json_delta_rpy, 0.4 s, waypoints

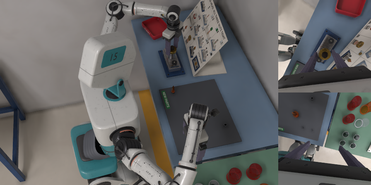R 320 -299 173, 0 0 -100, 0 -100 0, 128. L 474 312 106, 0 0 -100, 84 54 0, 62. Base. Camera -43 -844 1425, 15 57 -81, 95 -32 -4

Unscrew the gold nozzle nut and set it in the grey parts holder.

{"right": {"position": {"x": -0.1, "y": -0.1, "z": 0.0}}, "left": {"position": {"x": 0.1, "y": -0.3, "z": 0.1}, "rotation": {"roll": 0.1, "pitch": 0.0, "yaw": -11.1}, "grip": 0.50}, "base": {"forward": -0.1, "left": 0.0, "turn_left": 0.0}}
